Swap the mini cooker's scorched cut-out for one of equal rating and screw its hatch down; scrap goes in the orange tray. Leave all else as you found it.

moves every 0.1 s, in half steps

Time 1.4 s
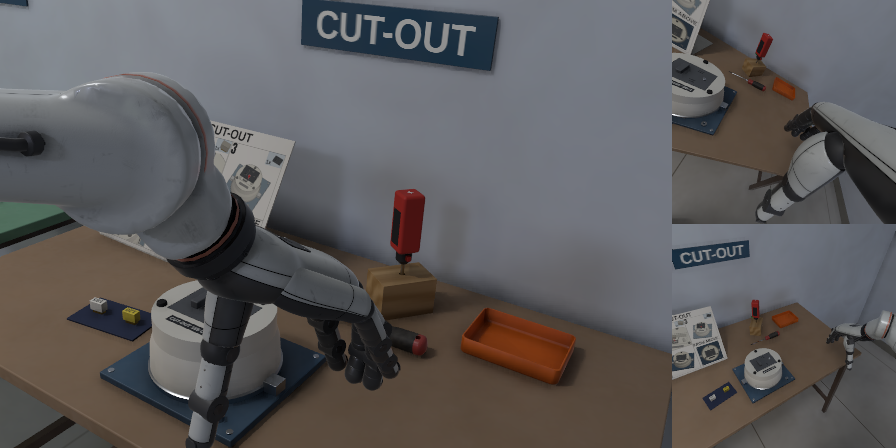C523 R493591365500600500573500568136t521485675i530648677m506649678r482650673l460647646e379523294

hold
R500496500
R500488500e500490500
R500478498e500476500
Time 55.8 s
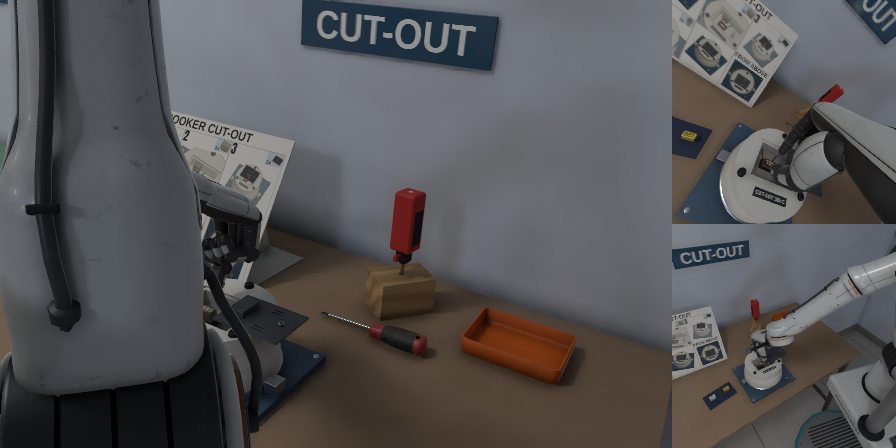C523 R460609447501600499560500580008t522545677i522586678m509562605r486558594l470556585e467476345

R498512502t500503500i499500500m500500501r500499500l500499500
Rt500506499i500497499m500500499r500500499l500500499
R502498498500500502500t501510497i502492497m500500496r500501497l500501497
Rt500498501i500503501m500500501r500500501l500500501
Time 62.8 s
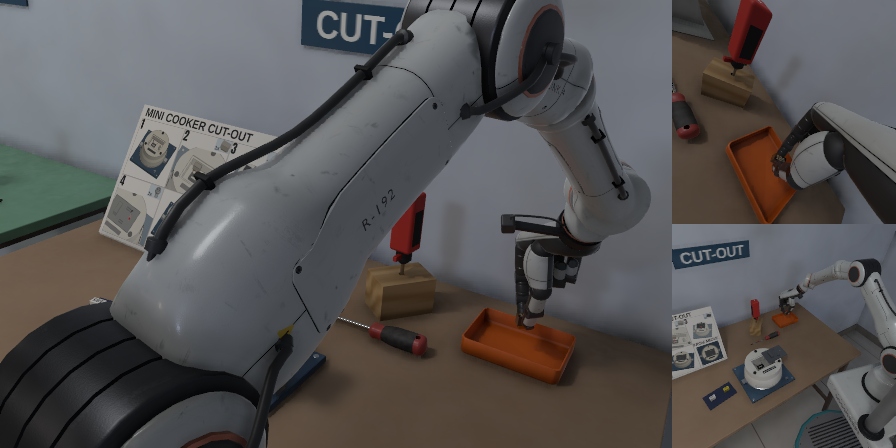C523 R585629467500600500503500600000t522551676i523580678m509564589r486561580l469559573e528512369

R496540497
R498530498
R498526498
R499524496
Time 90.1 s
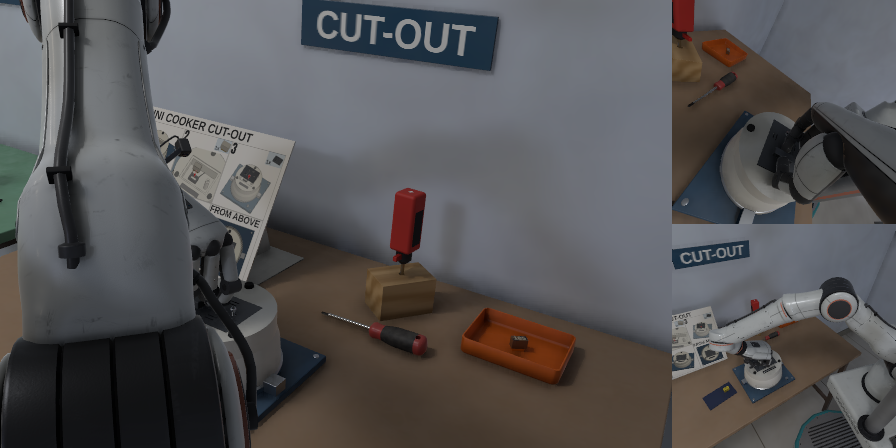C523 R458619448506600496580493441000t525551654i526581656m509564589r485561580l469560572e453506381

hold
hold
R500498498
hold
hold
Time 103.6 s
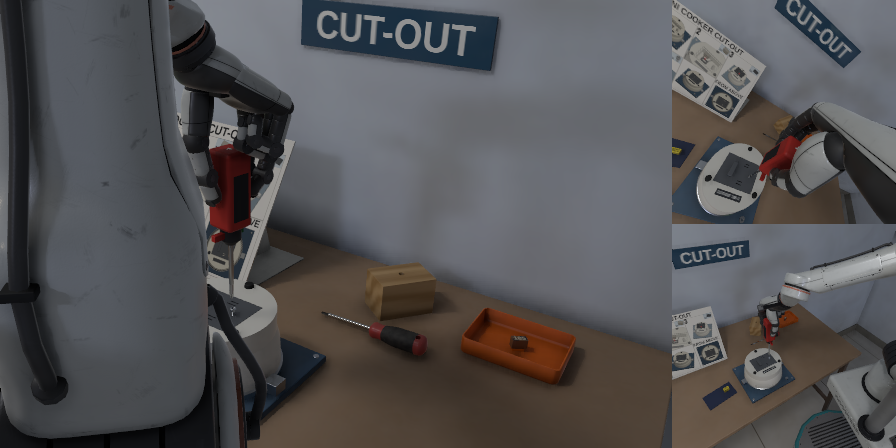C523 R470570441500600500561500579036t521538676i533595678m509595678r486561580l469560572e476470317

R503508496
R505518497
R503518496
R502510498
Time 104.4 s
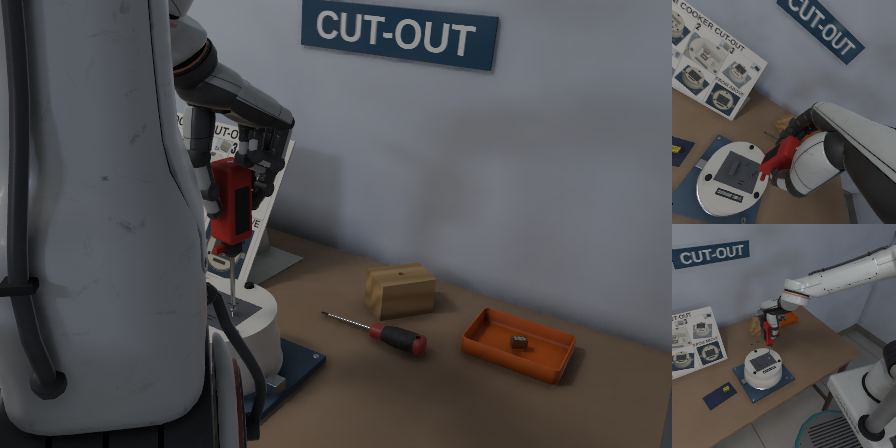C523 R471574442500600501561500579036t521538676i533595678m509595677r486561580l469560572e475470319

hold
hold
hold
hold
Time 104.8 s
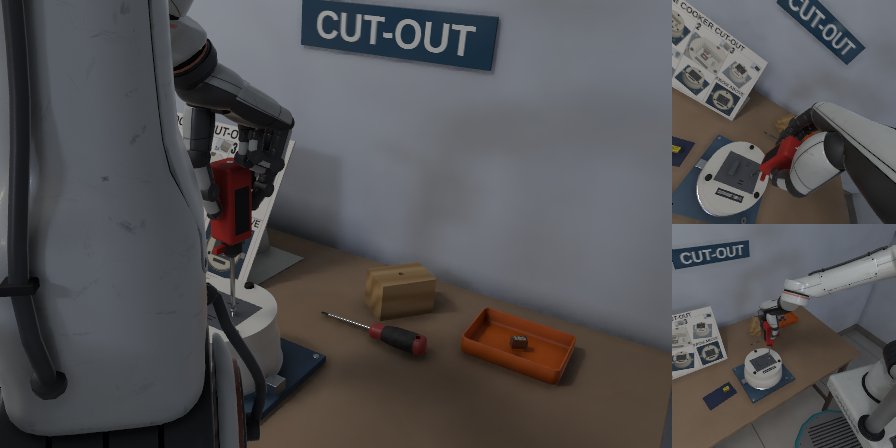C523 R470574442500600501561500579036t521538676i533595678m509595677r486561580l469560572e475470319

R503508496
hold
R503510496
hold
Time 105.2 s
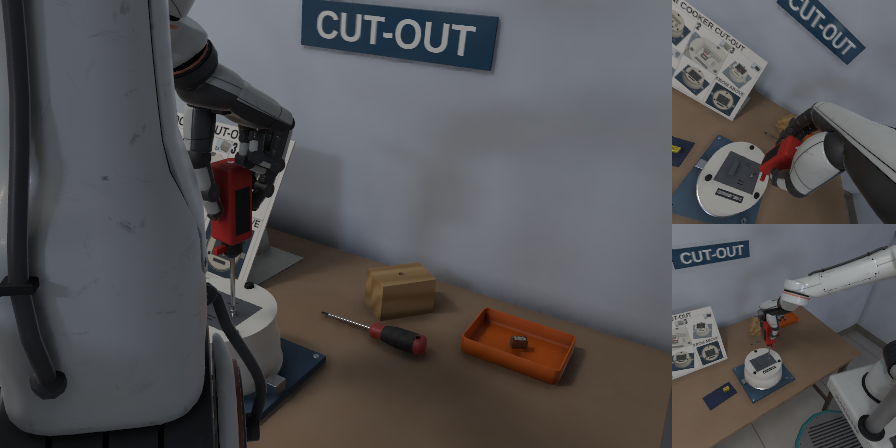C523 R471575442500600501561500579036t521538676i533595678m509595677r486561580l469560572e475470319

hold
hold
R501508494500502500500
R501510494
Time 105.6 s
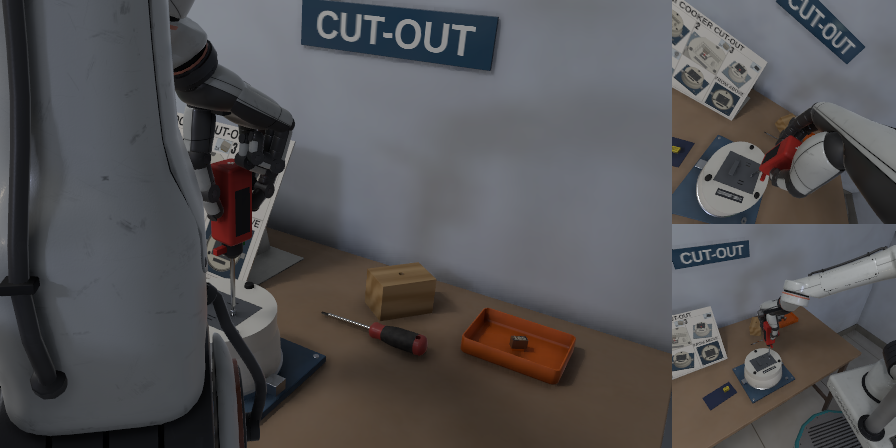C523 R471575442500600501562500579036t521538676i533595678m509595677r486561580l469560572e475470319

hold
hold
hold
hold
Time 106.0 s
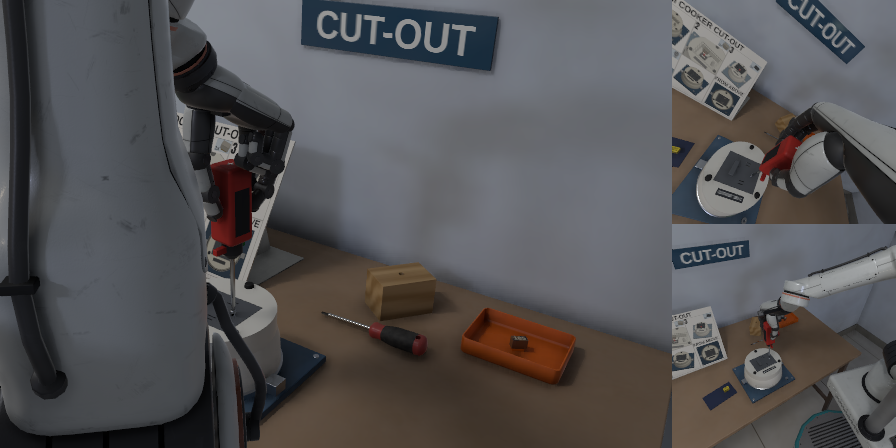C523 R471575442500600501562499579036t521538676i533595678m509595677r486561580l469560572e475470319

R503510496
hold
hold
R501510496
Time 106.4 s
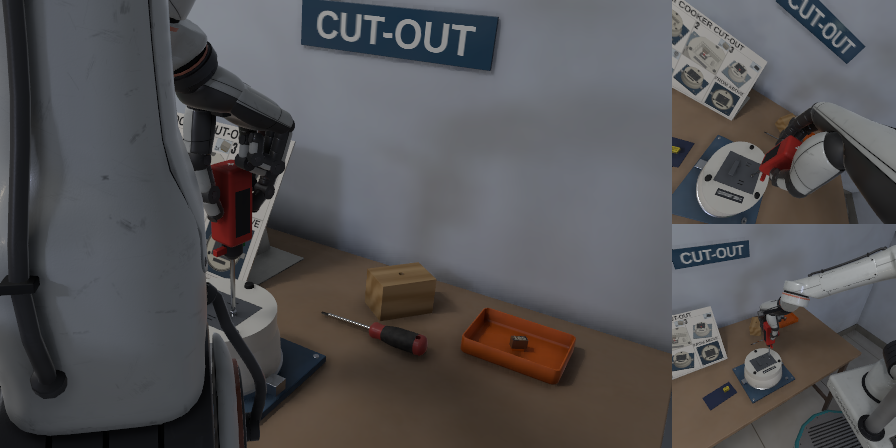C523 R471575442500600501562500579036t521538676i533595678m509595677r486561580l469560572e475470319

R501510494500502500500
hold
hold
hold
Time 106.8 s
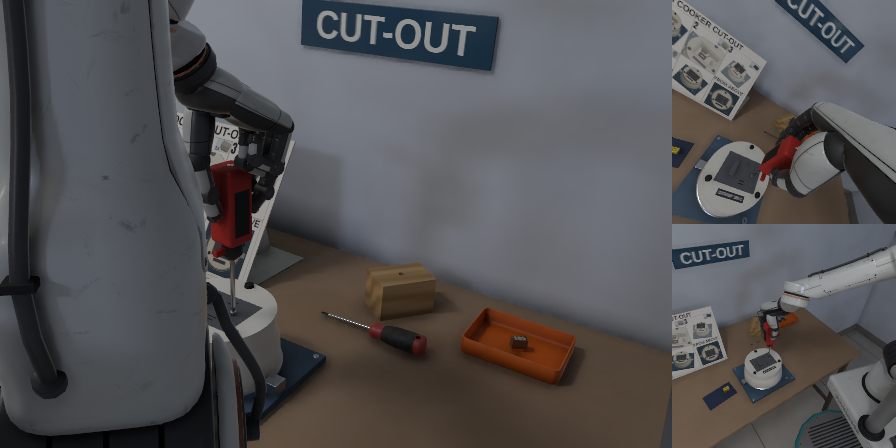C523 R471575442500600501563499578036t521538676i533595678m509595677r486561580l469560572e475470319

hold
R503510496
R503510496498502500500
hold
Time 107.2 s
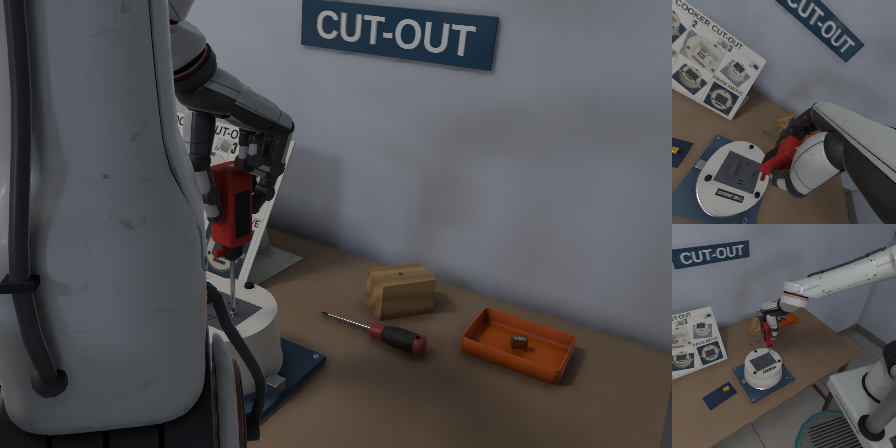C523 R471576442500600501563500578036t521538676i533595678m509595677r486561580l469560572e475470320

hold
hold
hold
R501510496
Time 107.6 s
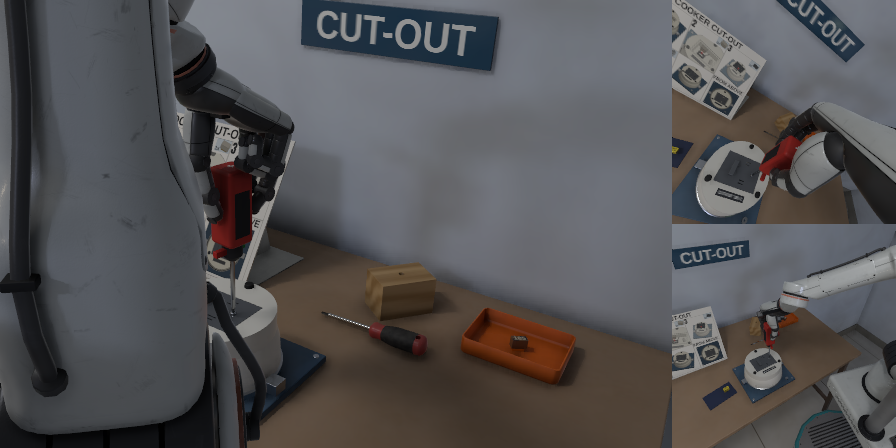C523 R471576442500600501563500578036t521538676i533595678m509595677r486561580l469560572e475470320

hold
hold
hold
R503510494500502500500
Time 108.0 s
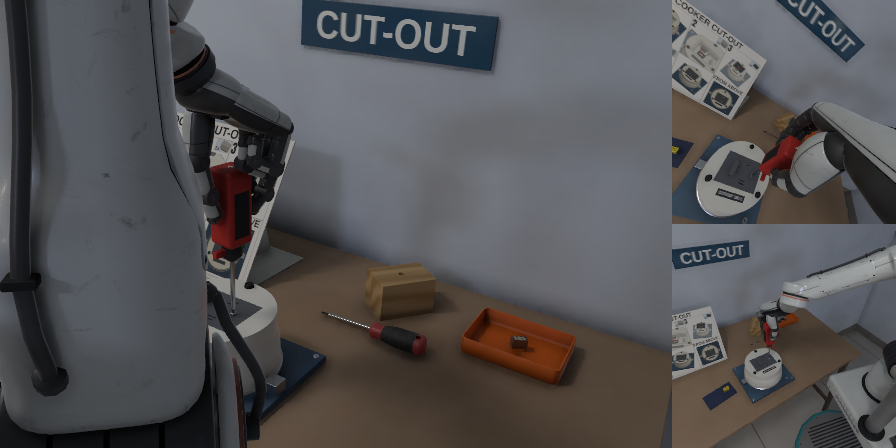C523 R471576442500600501563500578036t521538676i533595678m509595677r486561580l469560572e475470320

hold
hold
hold
R501510496
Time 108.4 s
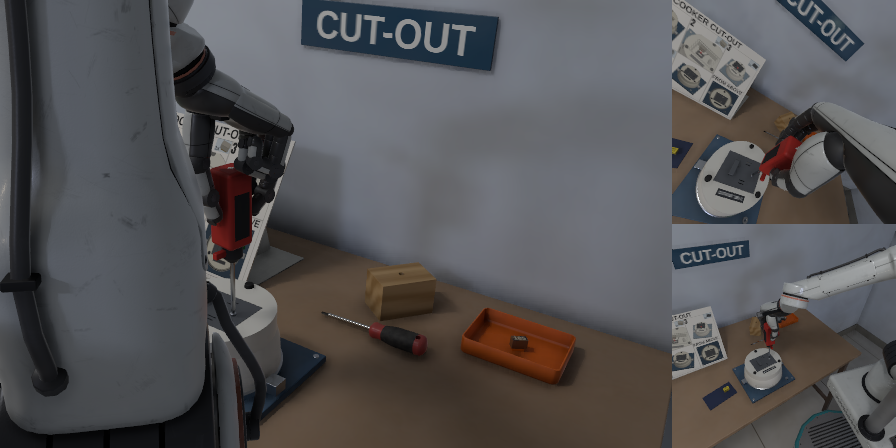C523 R471576442500600501564499577036t521537676i533595677m509595677r486561580l469560572e475470320

hold
hold
Rt506527493i499488497
R503510494
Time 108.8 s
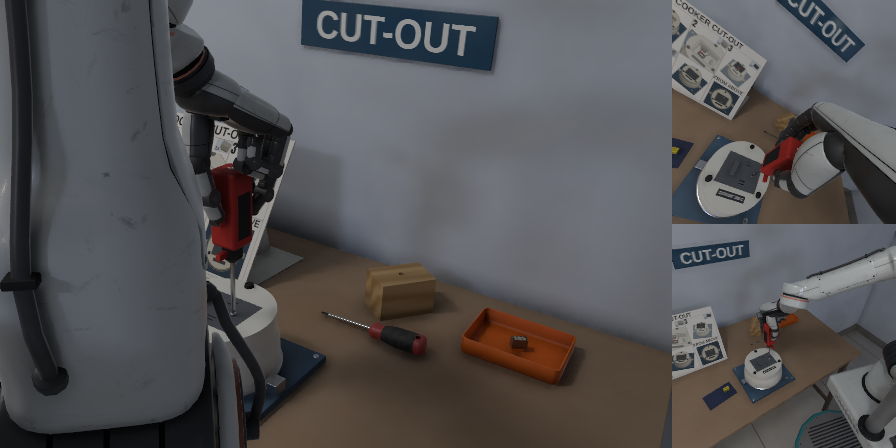C523 R470576442500600501563499578036t515538676i534593677m509597678r486561580l469560572e475470320

Rt511527493m499484495
R505510495498504502500
R502496498500500500500t516527493i498492498m498482494
Rt518528493
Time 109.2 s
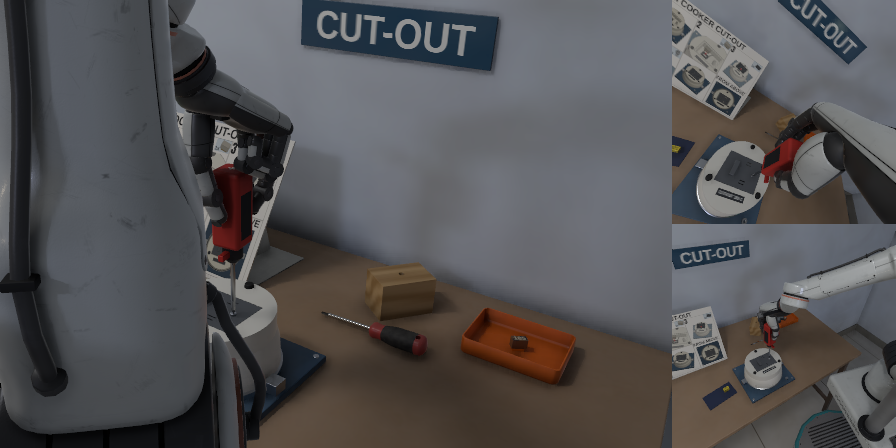C523 R470576442500600501561499579036t513537676i534592677m510597678r486561580l469560572e475470320

hold
Rt519528493i498491498
hold
R500498498500502500500
R500498498500492500500t520528492i498491497
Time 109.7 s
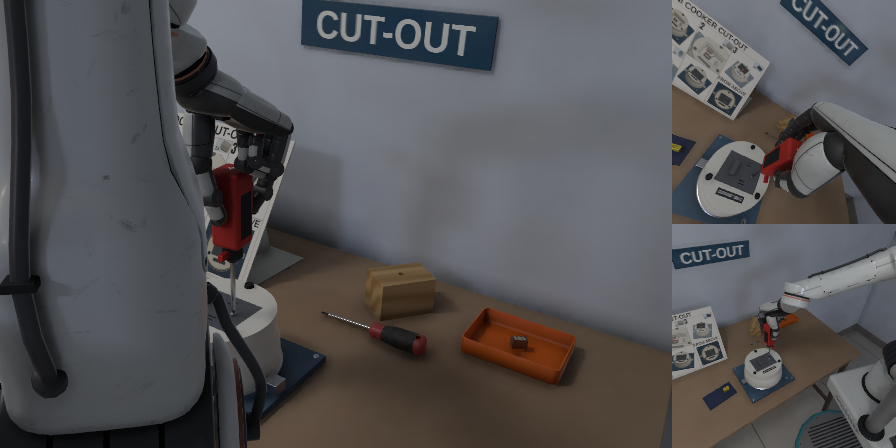C523 R470576442500600501559499581036t515537676i534592678m510597678r486561580l469560572e475470319

R502498498500482500500
R502498498500478500500
R500498498500474500500
R500498498502472502500
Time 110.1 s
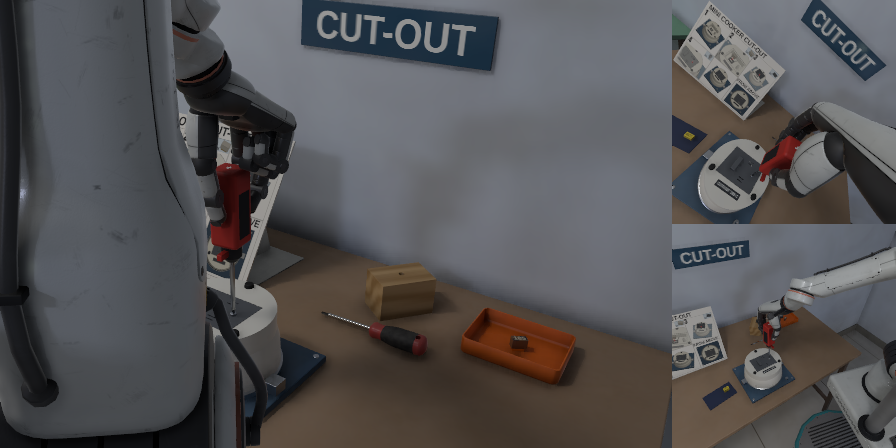C523 R470576442500600500540500591036t523537676i533594678m509595678r486561580l469560572e476470316

R500498498502474502500i498487497m498485495
R502498498502476500500
R502498498502480500500t506528492i499486496m499488495
R503498496500490500500
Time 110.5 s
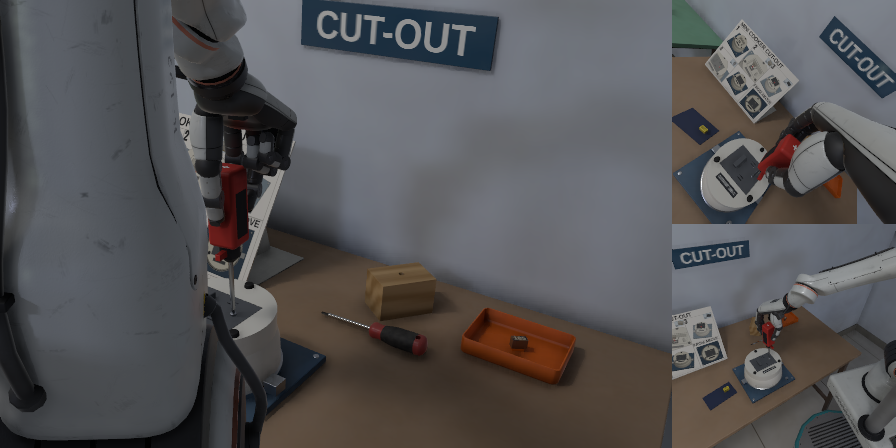C523 R470576442500600501524499597036t529537676i533596678m508592677r486561580l469560572e476469314

Rt502527493i499485496m500490496
Rt500527492
hold
R502494498t499527492
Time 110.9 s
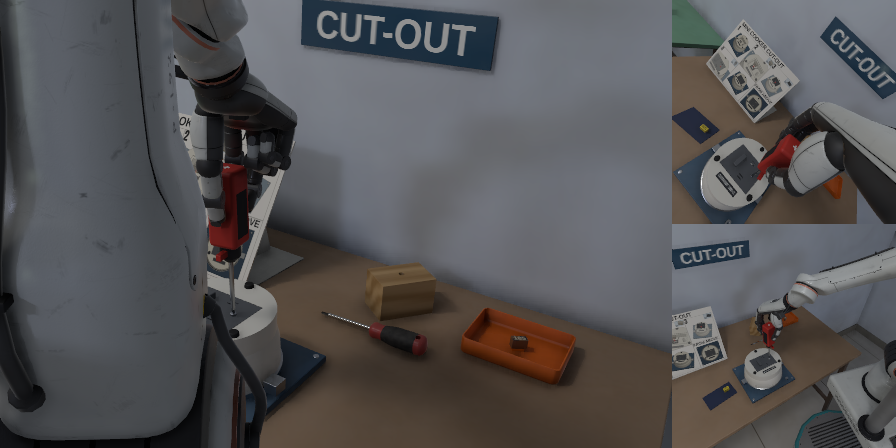C523 R470576442500600500524500597036t528537677i533595678m508592677r486561580l469560572e476469314

R502478498
R506462503502498500500
R521464516502496500500t499527492
R540480532500494502500
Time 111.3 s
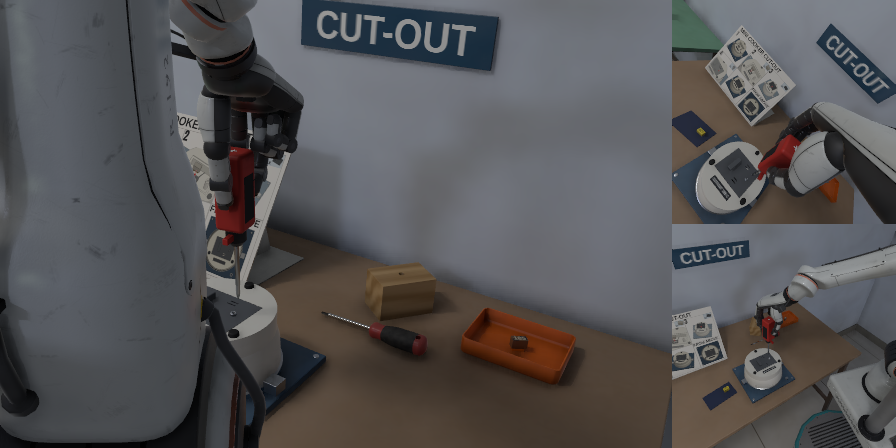C523 R473570444500600501522499598036t527537677i533595678m508593678r486561580l469560572e476469313

R561496551500492502500
R574504559500490500500t499527492
R579506563500490498500
R581506563502490498500
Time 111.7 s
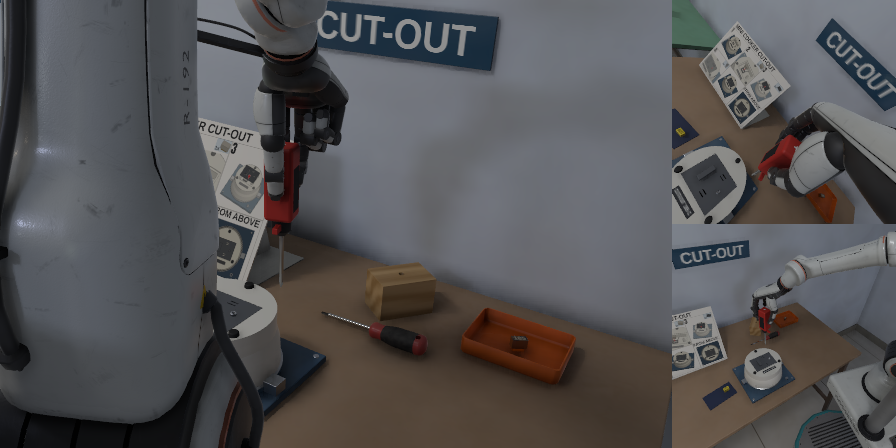C523 R489572458500600499514501599036t525537676i533595678m508594678r486561580l469560572e478470326

R581506565502488500500t499527492i499486496m500488495
R581506565502488500500
R583506565502490498500
R581506563502490498500
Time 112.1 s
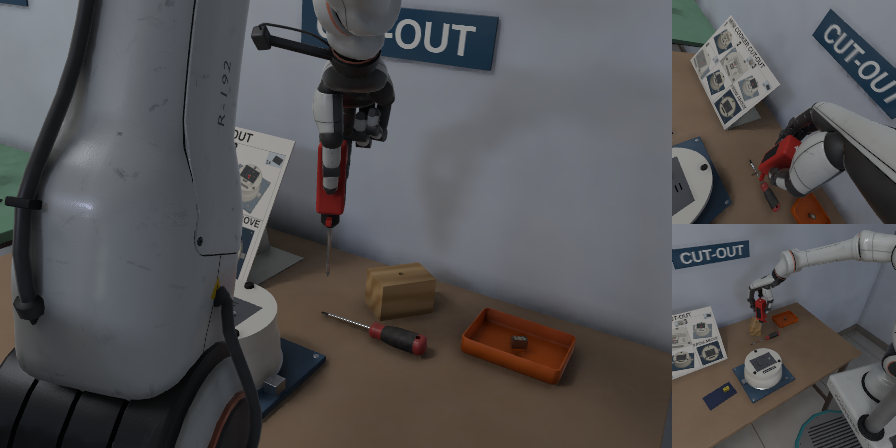C523 R506574472499600499505501600036t524538676i534595678m509595678r486561580l469560572e484475343

R579506563502490498500
R579506564504490499500
R579506564504488499500
R579506563502488498500t500526493
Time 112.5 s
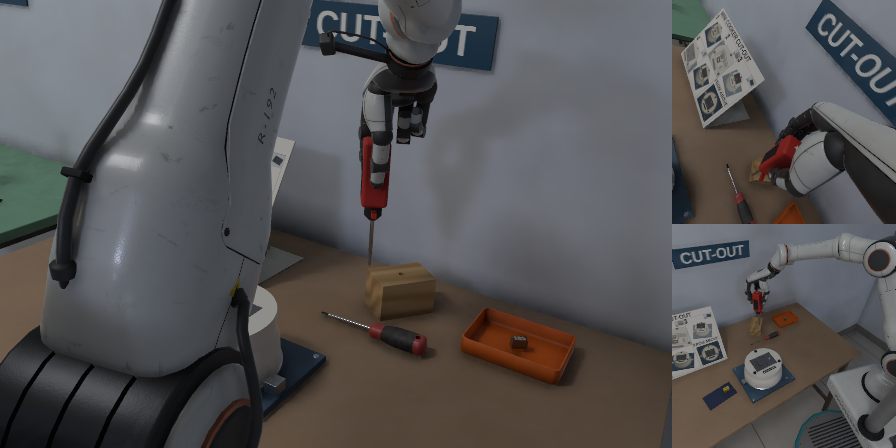C523 R523576487500600499496501600036t523538676i534595678m509595678r486561580l469560572e493484359

R575506562502490500500
R568506556502492500500
R553506541504494499500
R534506525504496499500
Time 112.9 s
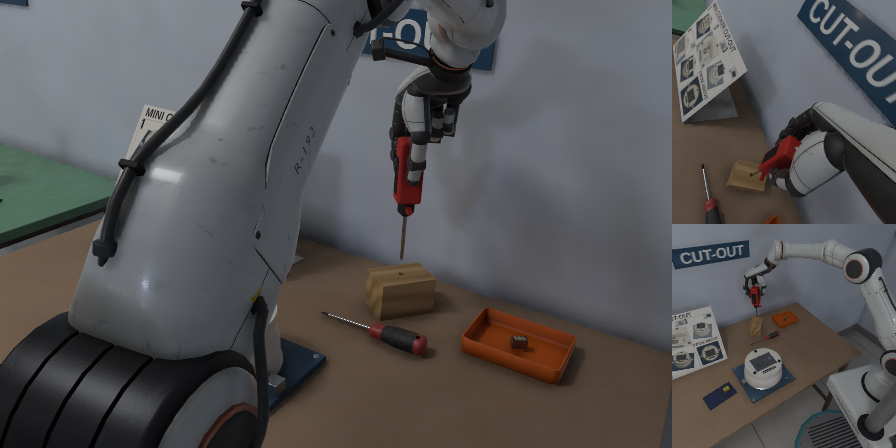C523 R537579498500600499490501599036t523537677i534595678m509595678r486561580l469560572e503497372

R513502509
R502498500
hold
hold
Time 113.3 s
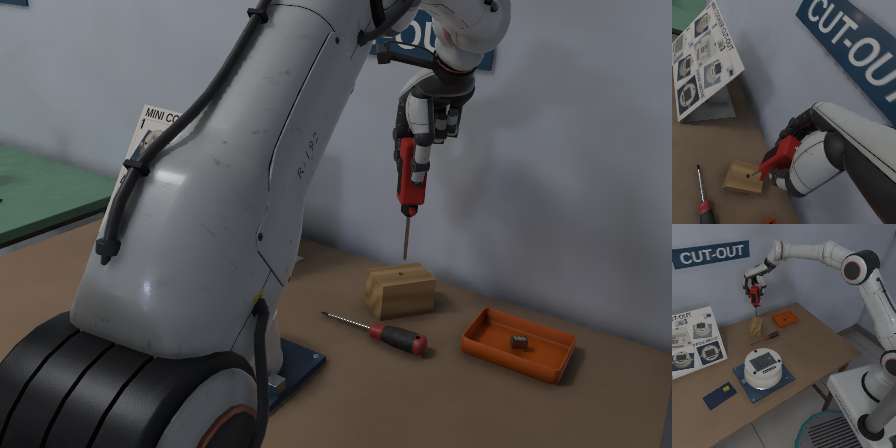C523 R538579499500600500489500599036t523537677i534595678m509595678r486561580l469560572e504499373

R498508498502508500500
R498520498502514502500
R499524496502510500500
R501522496502506500500
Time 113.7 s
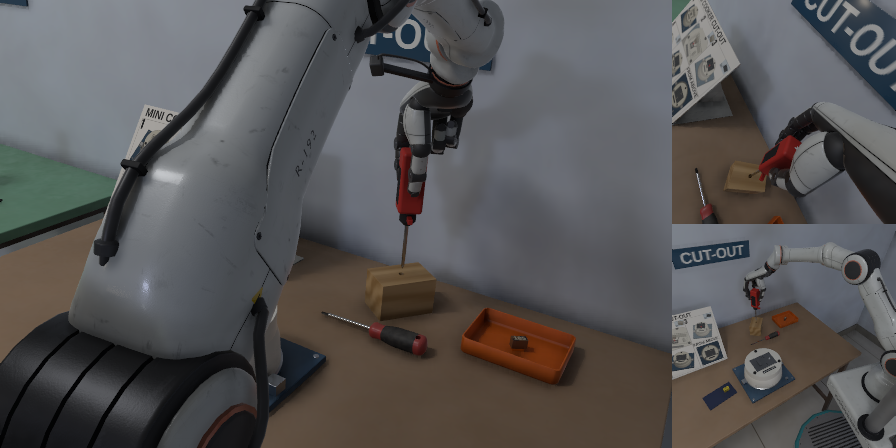C523 R538584499499600501496499600036t523537677i534595678m509595678r486561580l469560572e503498373

R501520496
R500520498
R499528496
R499536496t500527492
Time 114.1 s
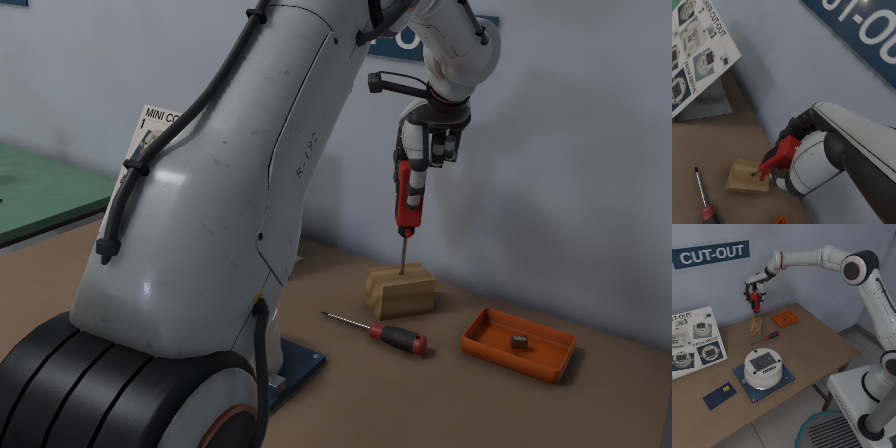C523 R538591499499600501497499600036t523537677i534595678m509595678r486561580l469560572e504499374

R498546498
R500548498
R499542496
R501528496
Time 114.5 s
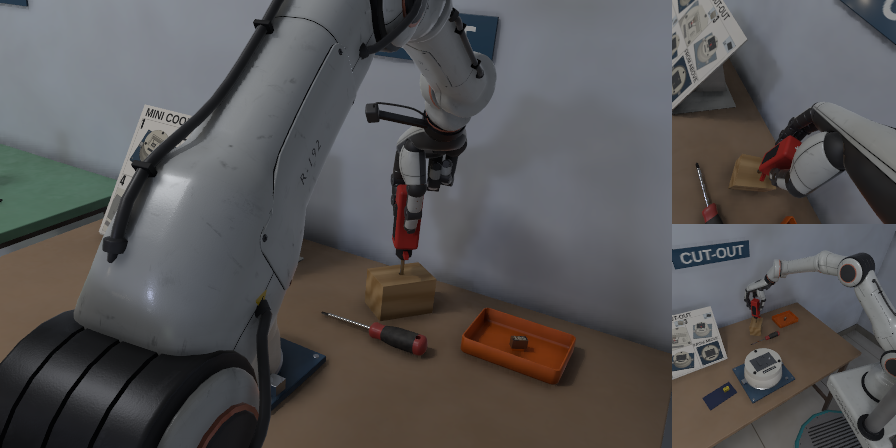C523 R538601499499600500497499600036t522537676i534594678m509595678r486561580l469560572e505502376

R500512498
hold
hold
R499496496t501520495i499490498m499490497
Rt500507499i500497499m500496499
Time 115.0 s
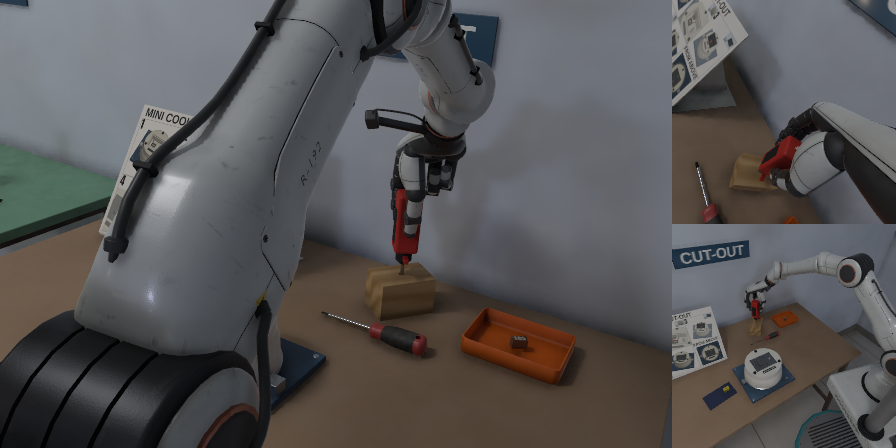C523 R538602499499600501497499600037t522537677i534595678m509595678r486561580l469560572e505503376

Rt500499500i500501500m500501500
Rt500499500i500501500m500501500
Rt500499500i500502500m500502500
Rt500499500i500502500m500502500
R500498498t500495500i500506500m500506500r500499502l500499502
Rt500490500i500511500m500511500r500500505l500500504
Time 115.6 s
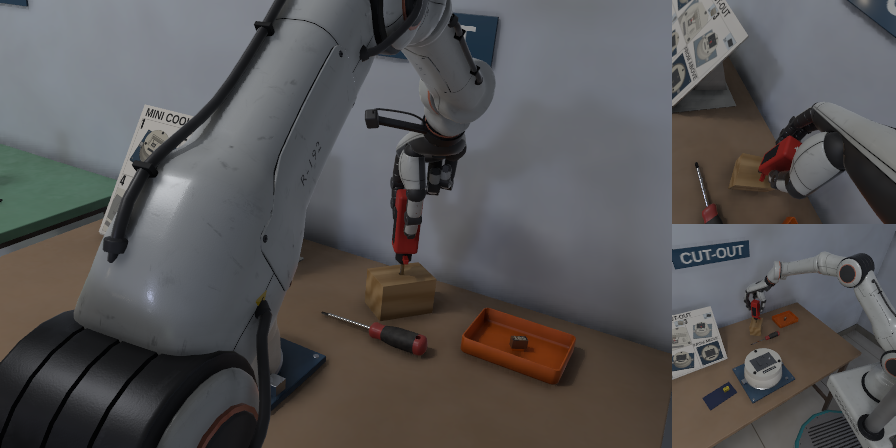C523 R538602499499600501497499600048t521532677i534600678m509601678r486561581l468559573e505503376

Rt500486500i499515500m500515500r500497508l501498505
Rt500488500i499512500m500512500r500499504l502497508
Rr500496506l501497506
Ri500503500r500497505l500500502
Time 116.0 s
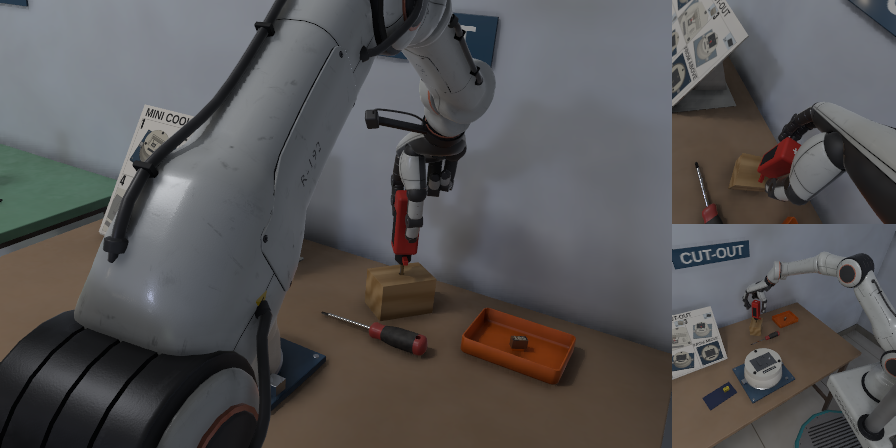C523 R538602499499600501497499600075t521519677i533614678m509615678r486557589l469556582e505503376

Rl500500503
Rr500500503
Rr500501502l501499503
hold
hold
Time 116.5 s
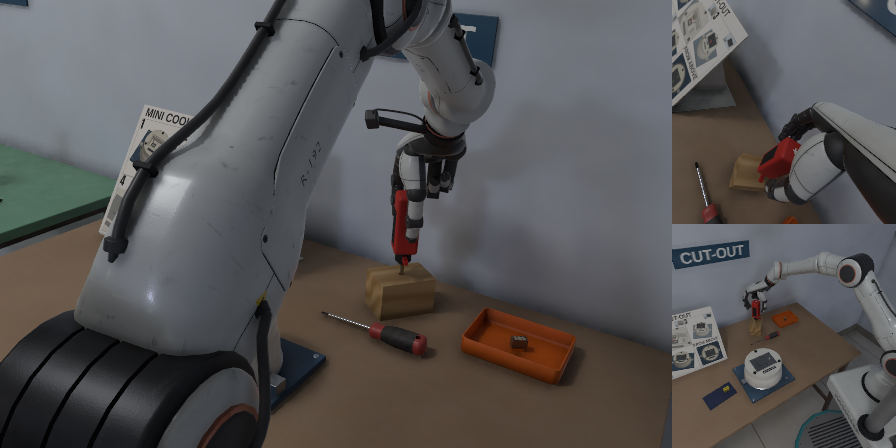C523 R538602499499600501497499600076t521518677i533615678m509615678r486557593l470556584e505503376

R505500493504498511500
R514504491508496524500
R522508490510494531500
R520510492514494533500
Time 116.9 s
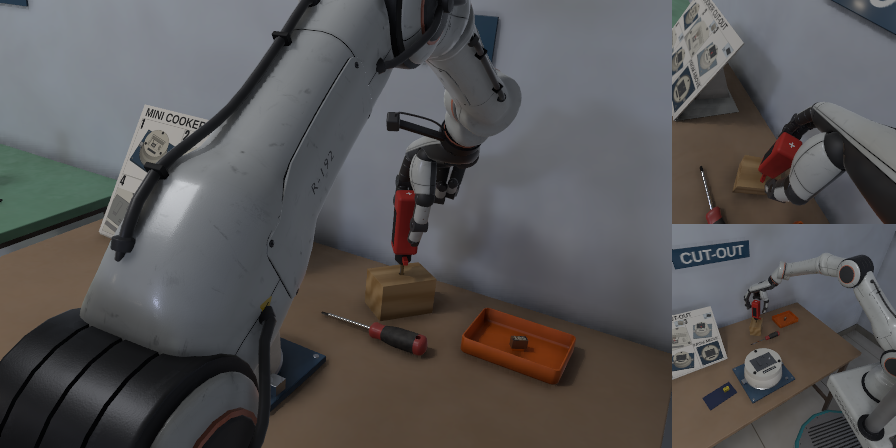C523 R539603498485599505495494600076t521518677i534615678m509615678r486557594l470556585e510506377

R518512491513494535500
R520512492513494537500
R520514490513494537500
R518516491515496536500
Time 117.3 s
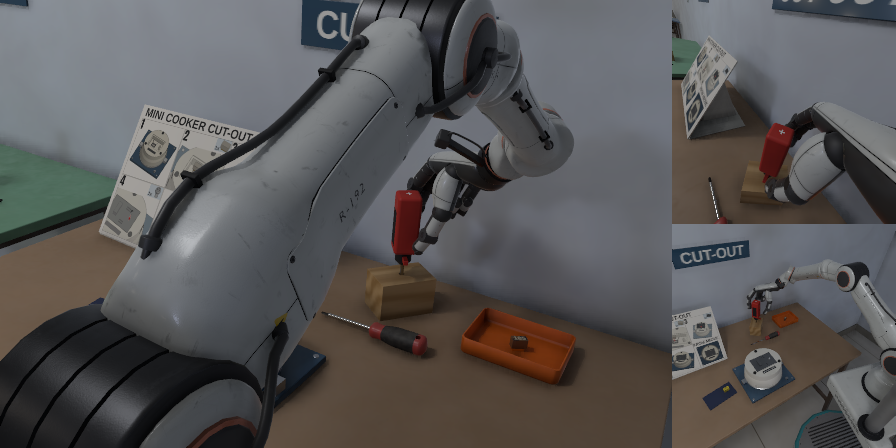C523 R542606497460591512493483598076t521518677i534615678m509615678r486557594l470556585e520516378

R514518493513496535500
R509524494513494537500
R503528494513494535500
R494534497511496529500
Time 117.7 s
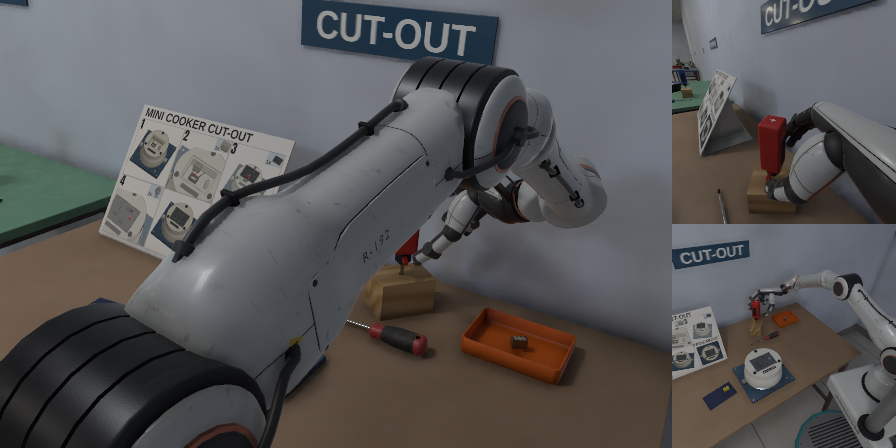C523 R542610497438577518494472596076t521518677i534615678m509615678r486557594l470556585e529532380

R485530501507498518500
R479526502502500509500
R485512501
hold
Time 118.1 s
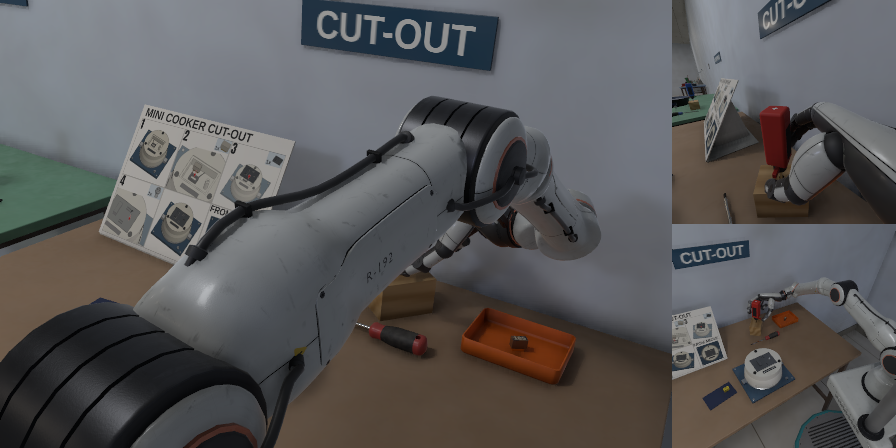C523 R539615498432571520496469595076t521518677i534615678m509615678r486557594l470556585e530539381

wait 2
Rt500503500i500497500m500497500
R498498498t500509500i500492500m500491500
Rt500512500i500488500m500487500
Rt500511500i500488500m500487500
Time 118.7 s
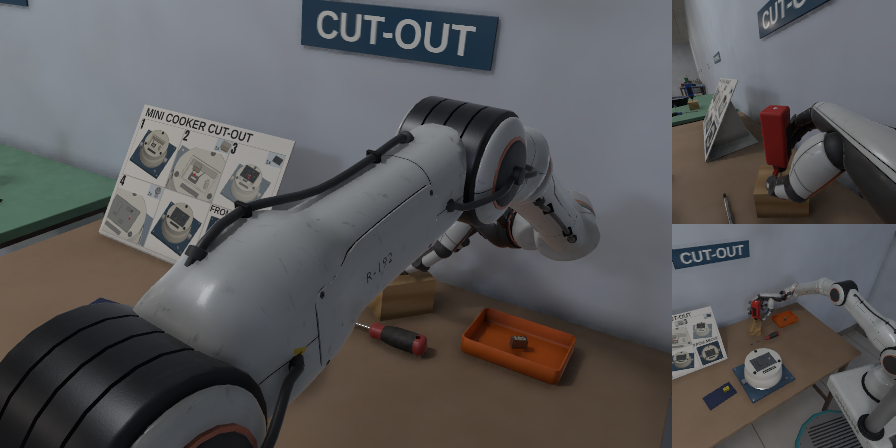C523 R539615498432571520496469595061t522525677i534607678m509606678r486557594l470556585e530539381

Rt500497500i500490500m500494500
Rt500500499i500499500
Rt500506499i500499500m500499499r500501499l500500499
Rt501514498i500499499m500497498r500500496l501500496
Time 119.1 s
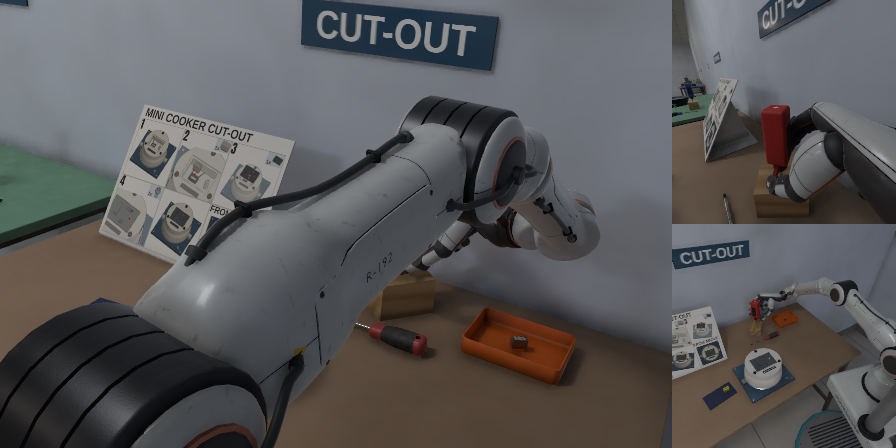C523 R539615498432571520496470595054t522526677i534603678m509600678r486557593l470556584e530539381

Rt501514498i499495499m500495498r500500496
Rr500500496l501501496
Rt500508499i499493499m500494499r500500496l501501496
Rt500508499m500494499r500500496
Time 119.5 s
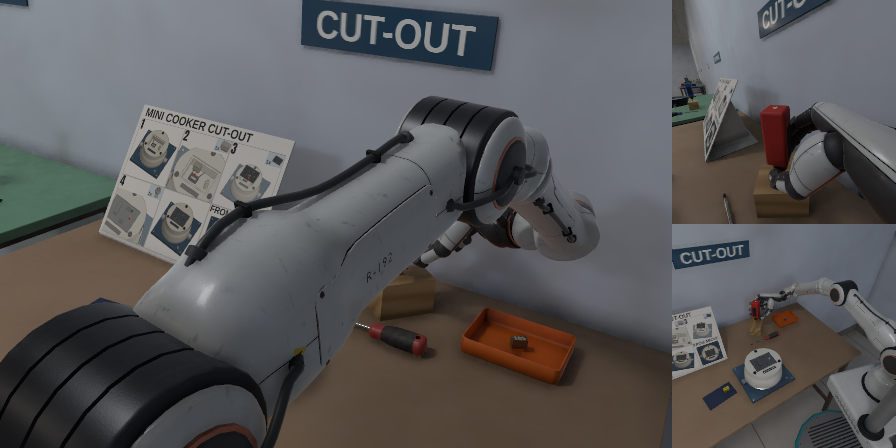C523 R539615498432571520496469595042t522535676i533599678m509598677r486557588l470557579e530539381

Rr500501496l500501497
Rt500507499m500495499r500501498
Rt500502500i500499500m500498500r500500501l500500501
Rt500499500i500501500m500501500r500499502
Rt500499500i500502500m500502500
Rt500498500i500502500m500503500
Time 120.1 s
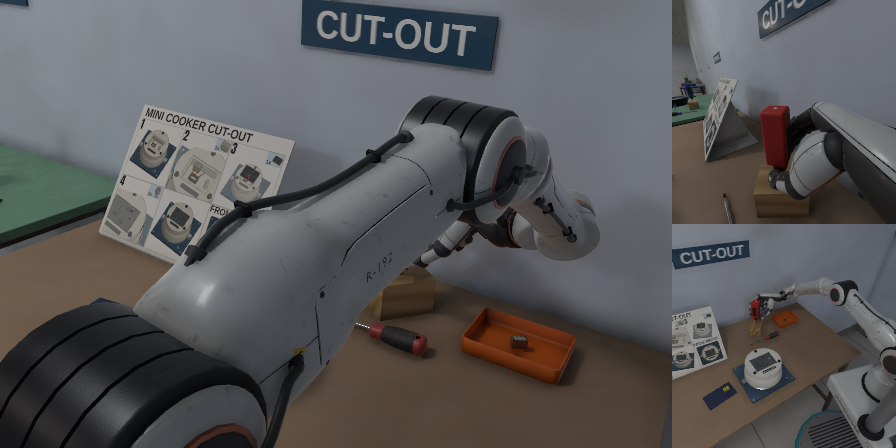C523 R539615498432571520496470595045t522533676i533600678m509599678r487557587l470557578e530539381

Rt500497500i500502500m500503500
Rt500494500i500506500m500507500r500500502l501499501
Rt500488500i500511500m500513500r500500503l501499503
Rt500486500i500514500m500515500l501498504
